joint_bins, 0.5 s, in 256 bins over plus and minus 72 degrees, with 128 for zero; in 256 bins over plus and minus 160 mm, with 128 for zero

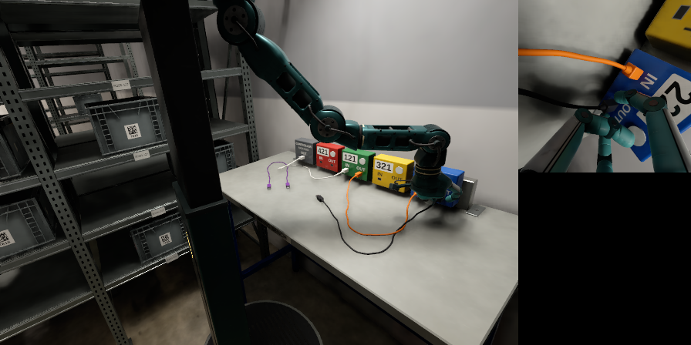R joints 39 32 54 2 -84 -47, 548 -282 49, 67 9 -74, 73 10 68, 37, tips 0 29 106, 22 13 152, -22 13 152. Torso joints 836. Base. Camera -216 -687 479, 37 85 -38, 90 -43 -10

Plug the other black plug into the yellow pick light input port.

132 106 175 128 102 109 64 128 128 128 128 128 128 128 128 128 128 128 128 128
